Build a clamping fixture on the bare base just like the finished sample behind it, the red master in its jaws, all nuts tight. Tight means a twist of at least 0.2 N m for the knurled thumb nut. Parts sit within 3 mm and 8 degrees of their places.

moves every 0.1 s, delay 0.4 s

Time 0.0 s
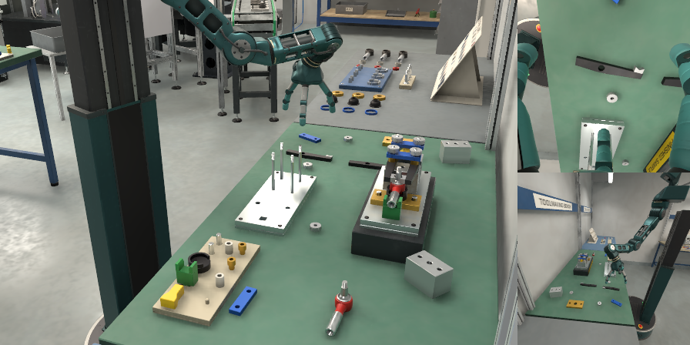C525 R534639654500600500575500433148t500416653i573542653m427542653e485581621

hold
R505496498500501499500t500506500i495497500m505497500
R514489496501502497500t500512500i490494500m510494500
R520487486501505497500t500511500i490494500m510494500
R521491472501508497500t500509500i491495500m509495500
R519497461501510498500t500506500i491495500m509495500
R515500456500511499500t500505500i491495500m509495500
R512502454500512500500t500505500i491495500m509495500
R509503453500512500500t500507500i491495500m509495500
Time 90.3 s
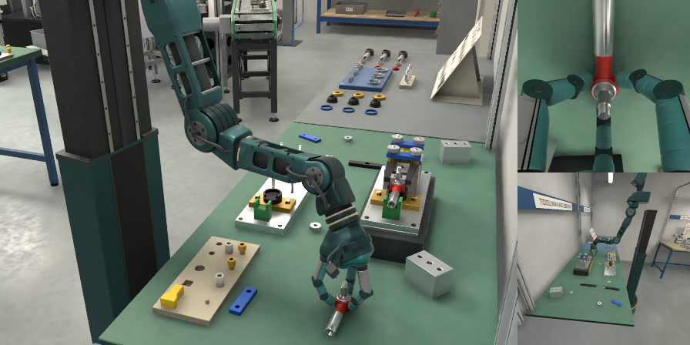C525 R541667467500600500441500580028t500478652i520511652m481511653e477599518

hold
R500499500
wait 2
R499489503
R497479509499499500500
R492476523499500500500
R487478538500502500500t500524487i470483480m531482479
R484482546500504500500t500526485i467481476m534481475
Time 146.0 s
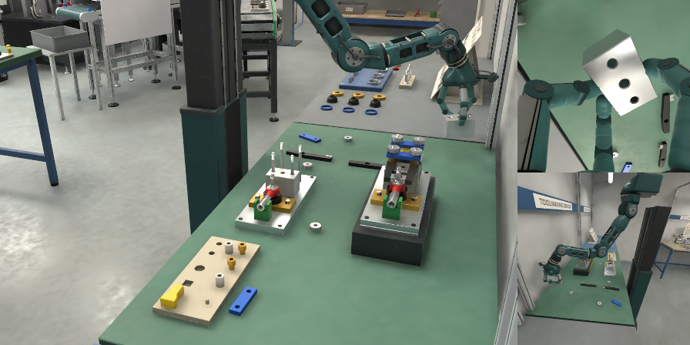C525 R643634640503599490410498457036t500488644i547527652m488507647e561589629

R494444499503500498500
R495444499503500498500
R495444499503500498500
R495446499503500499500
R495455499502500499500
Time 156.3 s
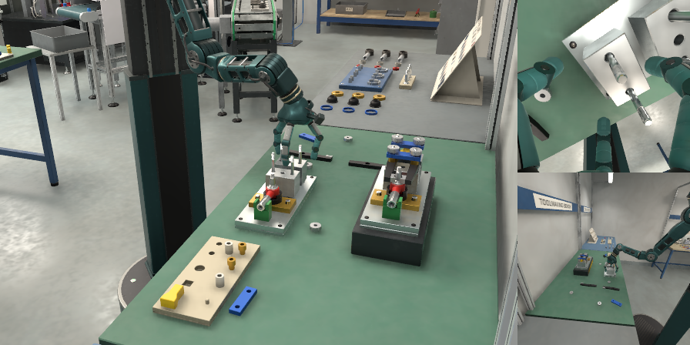C525 R522650601494599488401492485099t500443653i550529653m450529652e460595650

hold
hold
hold
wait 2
R500488500t500504500i495497500m505497500
R500473500t500510500i491495500m510494500
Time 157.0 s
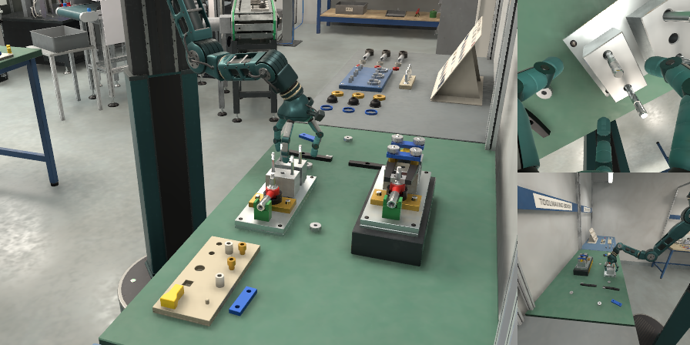C525 R522649601494599488402492485099t500443653i550529653m450529652e460595650

R500460500t500510500i490494500m511494500
R500452500501500499500t500510500i490494500m511494500
R500448499504500498500t500512500i490494500m510494500
R500449499506500498500t500512500i489494500m510494500
R500451498507500498500t500513500i489494500m510494500
R499461499507500497500t500513500i489494500m510494500
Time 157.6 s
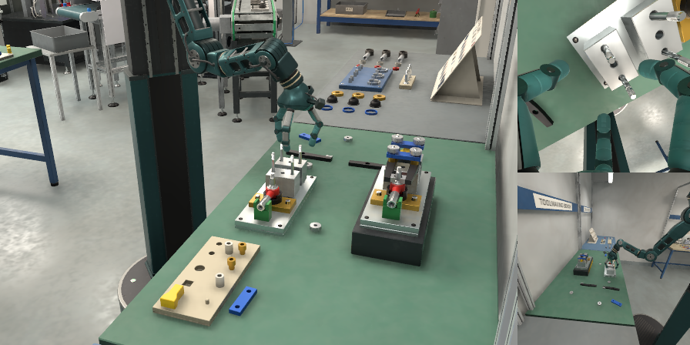C525 R522636601495599488401493484078t500452653i541524653m460523652e462593648

R499496499505500498500t500513500i489494500m510494500
R500531500503500499500t500505498i494497498m505497498
R500542501t500515493i481489491m518489491
R500533500t500502500i497498500m503498500
R500518500t500507498i492495497m508496497
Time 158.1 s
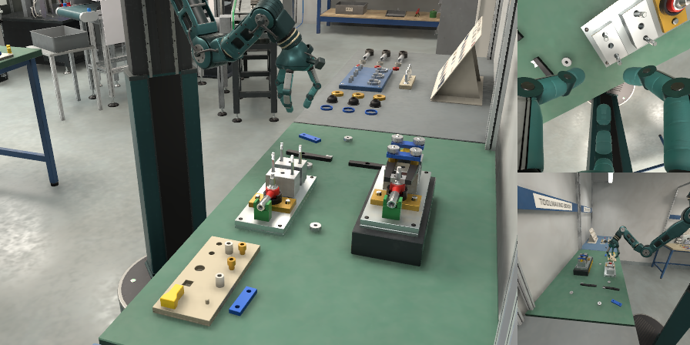C525 R522612600500600498401500484042t500472653i526515653m474515652e465588641

R500506500t500515493i482490489m517490490
Rt500500501i499500500m500500501
Rt500491505i510506506m491505506
Rm488507507 B501500500
Rt500494502 B506500494
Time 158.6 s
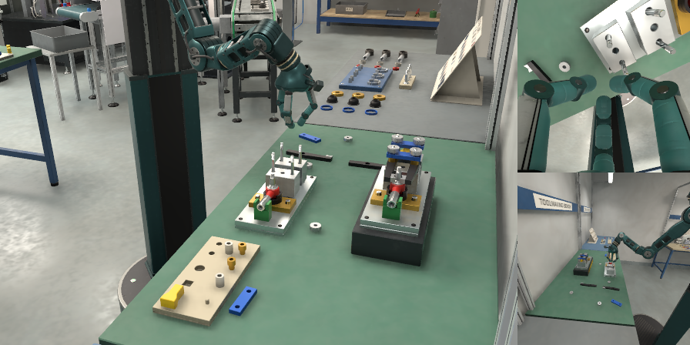C525 R522628601500600500401500484014t500483650i513507649m487508649e462591644

B516500484
B527499468
R501502495 B537498450
B547496439
R499501495501501500500 B555495432
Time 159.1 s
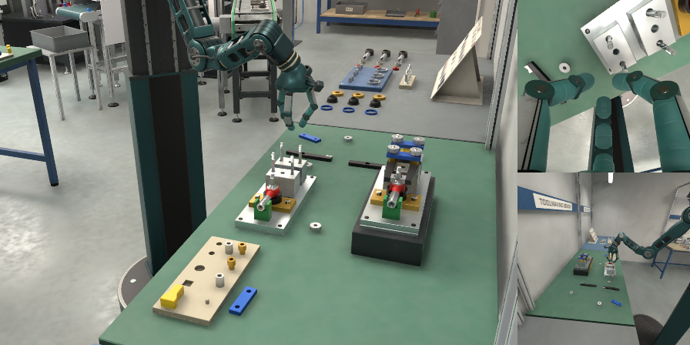C525 R523628600500600500401500484026t500478653i518511653m482511652e463591641

R498501497 B561494428
B565494427
B566493427
B566493428
B565493432
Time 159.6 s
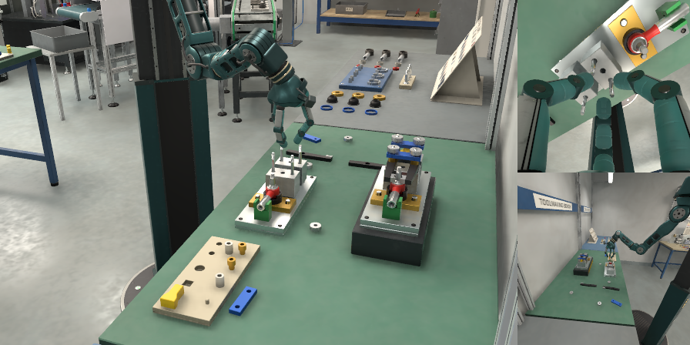C525 R514628562500600500400500501027t500478653i519511653m481511652e461591610

B561494439
B556495446
B548495455
B539496465
R501498503 B528497477
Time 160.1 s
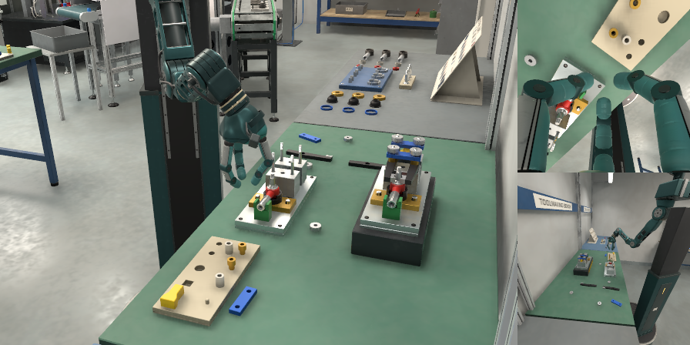C525 R486628509500600500404500528027t500478653i519511653m481511652e448591570

B517497488
R503498504
hold
hold
hold
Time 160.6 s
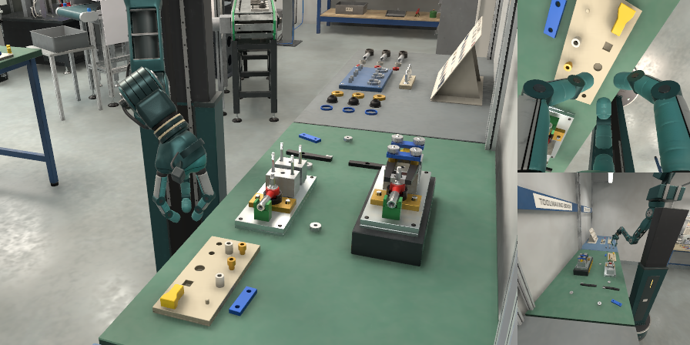C525 R464628481501600501409500542027t500478653i519511653m481511652e438591550

hold
R499501498500499500500
hold
hold
R500499501
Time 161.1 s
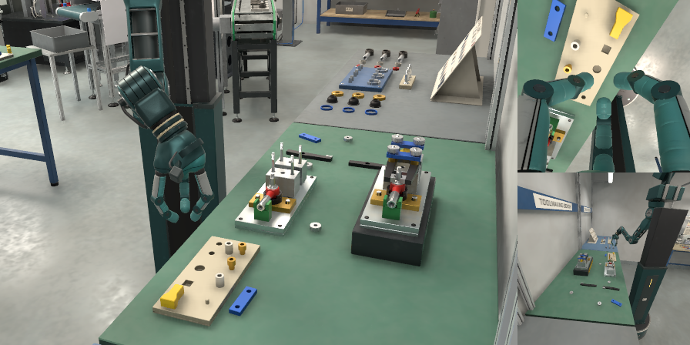C525 R465628482500600500409500542027t500478653i519511653m481511652e439591550

hold
R502502500 B500500500
R508510499500498500500
R515519499500496500500
R522530499500494500500
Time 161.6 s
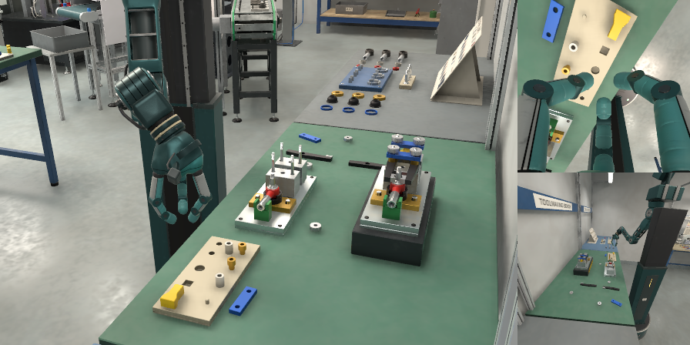C525 R465628481500600500409500541027t500478653i519511653m481511652e438591550

R525538499500492500500
R526543499500492500500
R523542498499493500500
R515536498499494500500
R508528499499496499500
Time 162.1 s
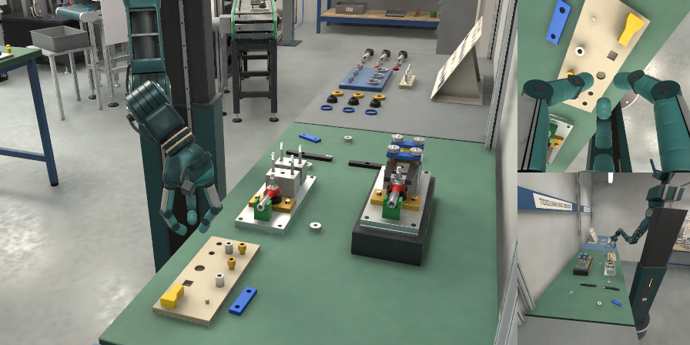C525 R472638481500600500406500535027t500478653i519511653m481511652e442591550

R503514500
R501504500
hold
hold
R500506499
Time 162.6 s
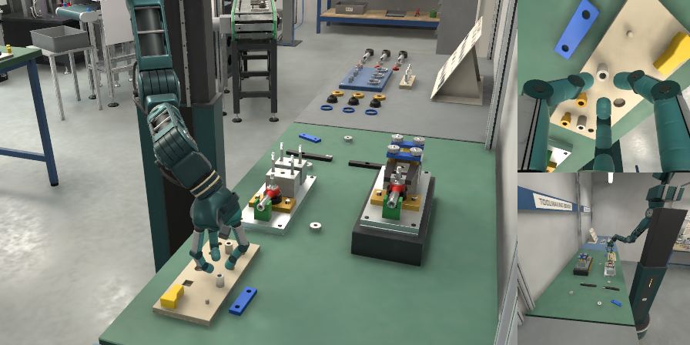C525 R481657480500600500403500525027t500478653i519511653m481511652e445589547

R499512499
R499513499
R499512500
hold
R500502500
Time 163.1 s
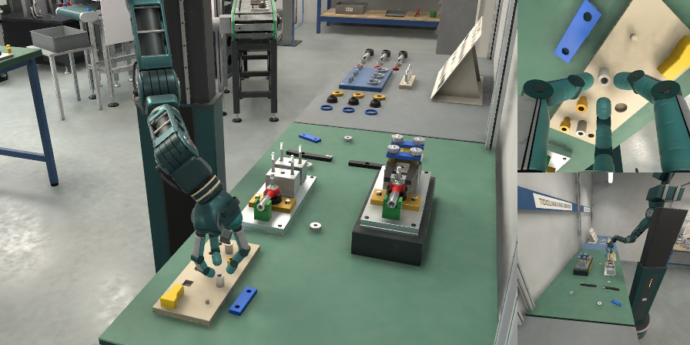C525 R481659480500600500403500525027t500478653i519511653m481511652e445588546

hold
hold
Rt500503500i497498500m502499500
Rt500505500i495497500m504498500
Rt500505500m504497500
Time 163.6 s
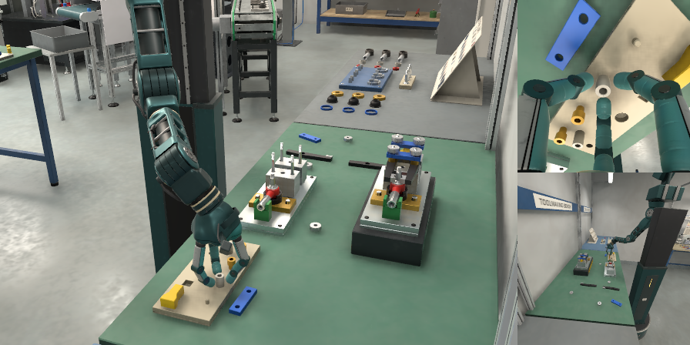C525 R480663480500600500403500525027t500478653i519511653m481511652e446588545

Rt500505500i495497500m505497500
Rt500505500i495497500m505497500
Rt500505500i495497500m505497500
Rt500503498i495497497m505497497
Rt500509495i487493492m512493492
Rt500515491i480489486m519489487
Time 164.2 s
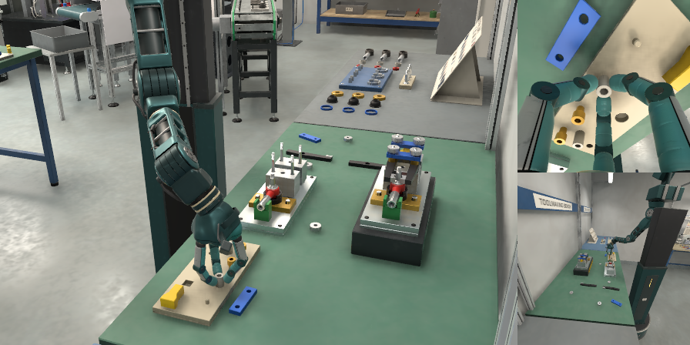C525 R481663480500600500403500525015t500484653i513508653m486508653e446588545

Rt500516491i480488486m520489487
Rt500515492
hold
hold
R501489501
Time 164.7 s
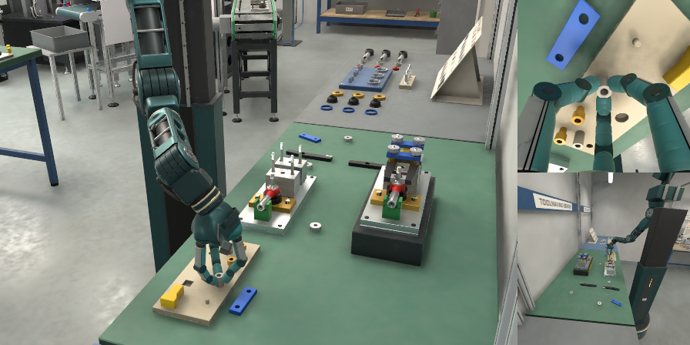C525 R481663480500600500403500525011t500486652i512507652m487507652e445588546

R502477505500499500500
R508473519500496500500
R514474534501493500500
R518478543501491500500
R520484547500489501500
R520488548500488501500
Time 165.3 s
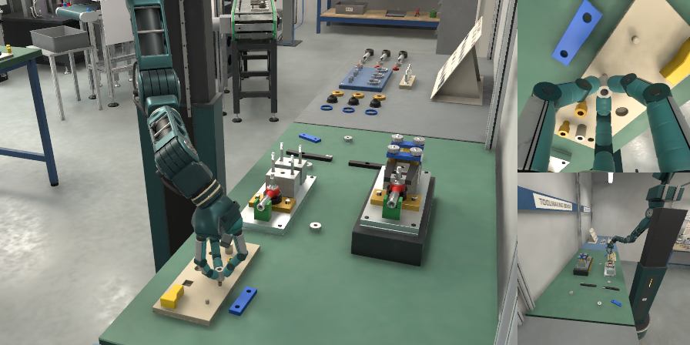C525 R481657482500600499403500524011t500486652i512507652m487507652e445591550

R520488548501487500500
R521488548501486499500
R520489548501485500500
R520489548501484500500
R521488548501484500500
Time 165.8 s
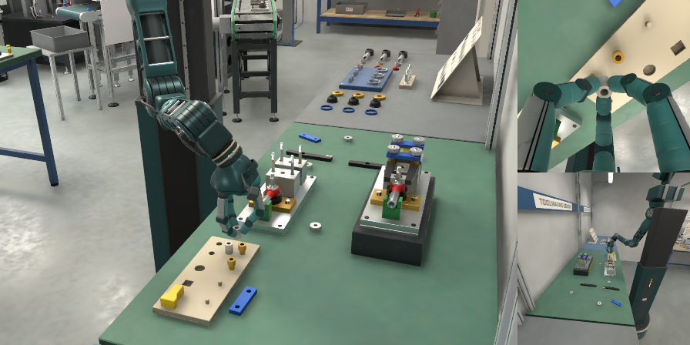C525 R491647505500600499400500505011t500486652i512507652m487507652e445598567

R521488547501484500500
R520488548501483500500
R520488547501482500500
R520488547501482500500
R520488547501482499500
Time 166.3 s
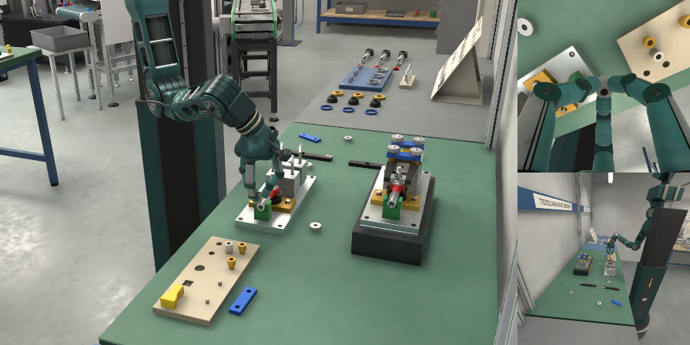C525 R502640532500600499403500476011t500486652i512507652m487507652e445601578

R520488547501482499500
R520488547501482500500
R520488547501482500500
R521489548501482500500
R521490547501483500500
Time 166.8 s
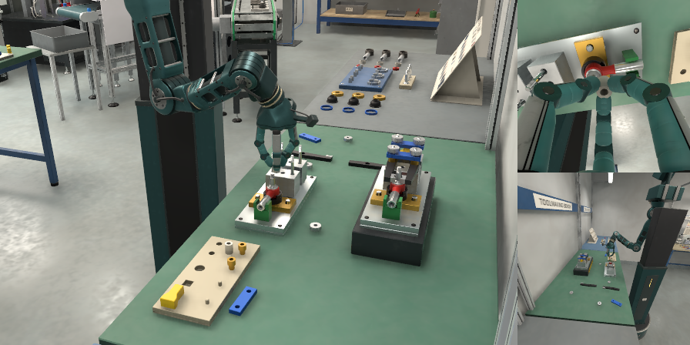C525 R512634558500600499417500445011t500486652i512507652m487507652e447601583

R519498544501484500500
R517505539501487499500
R510512524501492499500
R504514509
R500510501
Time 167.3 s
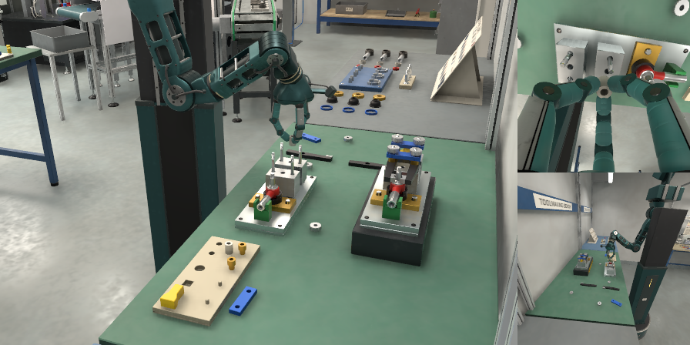C525 R523628584500600499439500421011t500486652i512507652m487507652e456600587

R499503499500500500500
hold
hold
R501505500500500499500
R500510500500500498500
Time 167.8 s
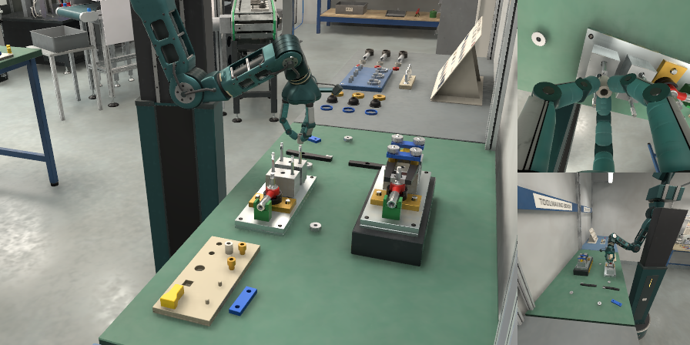C525 R526633593501600500448500415011t500486652i512507652m487507652e456600589

R499508500
hold
hold
R501508500
R501516500
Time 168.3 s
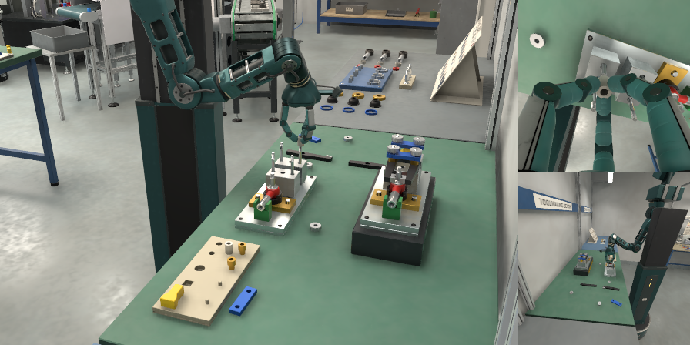C525 R526636593502600500448501415011t500486652i512507652m487507652e455600589

R500520500
R499520500
R500518500
R500515500
R500509500
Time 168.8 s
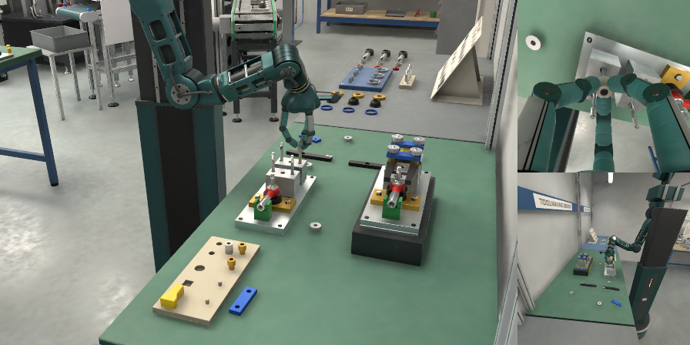C525 R527640593502600500448501415011t500486652i512507652m487507652e454600589

hold
hold
Rt500511495i484491491m515492492
Rt500504498i494497497m505497497
Rt500499500i501500500m499500500
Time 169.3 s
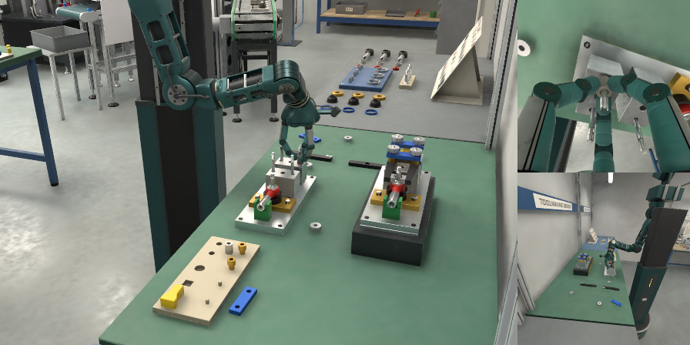C525 R527648593502600500448501415011t500486652i512507652m488507652e452601589

Rt500499500
Rt500498500i501501500m499501500
Rt500498500i502501500m498501500
Rt500497500i503502500m497502500
hold
Ri502501500
Rt500499500
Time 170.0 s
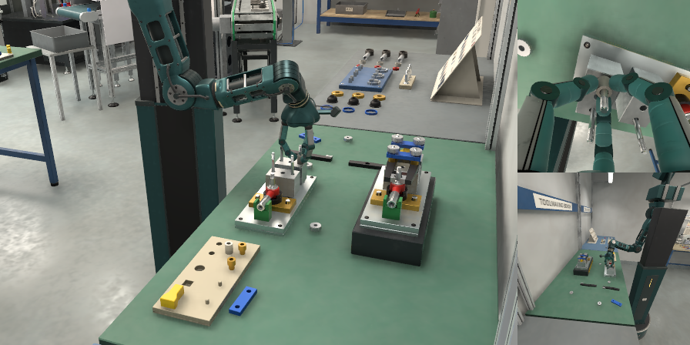C525 R527648593502600500448501415017t500483652i514508653m485509652e452601589

R500498500t500499500i501501500
R500491500t500499500
R500485500
R500488500
hold
hold
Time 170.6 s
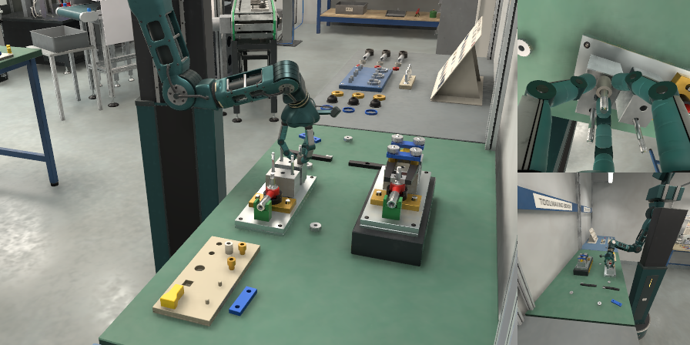C525 R526647593502600500448501415023t500480652i517510653m483510652e452601589

hold
R500486499t500498500i501501500m498501500
R499471498500501500500
R495461491
R490459482500502499500
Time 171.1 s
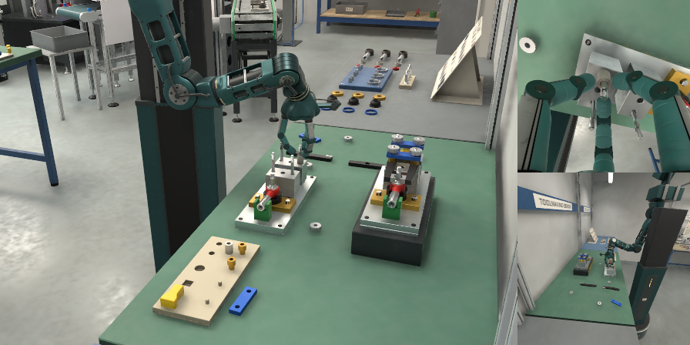C525 R527643593502600500448501415023t500480652i518510653m483510652e453601589

R483473469499504497500
R476491458498505495500
R473499453498506492500
R472500452496506491500
R473500452494505491500
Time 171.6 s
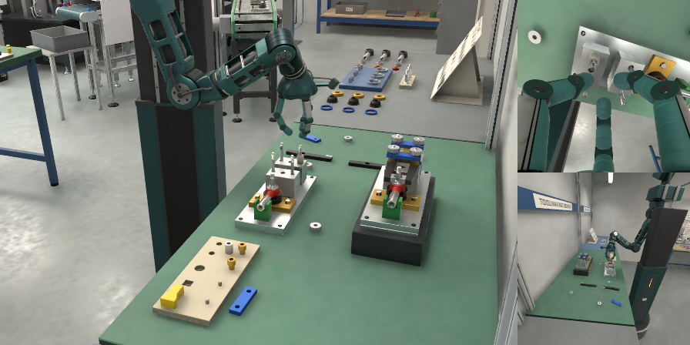C525 R523626585505600499445502417027t500478652i519511653m481511652e454600587

R474501453493505492500
R474501454492505493500
R474500453491505494500
R474500452491505496500
R474501453491505498500
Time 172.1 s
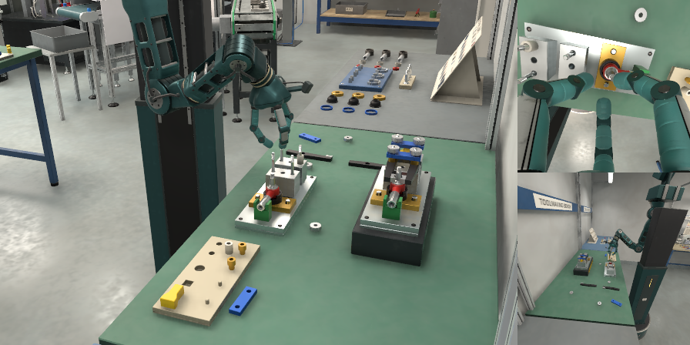C525 R509626558521597491437506423027t500478652i519511653m481511652e441603586

R474501453492505500500
R474500452493505501500
R475500452495505503500
R476504454496505504500
R482518465499503505500
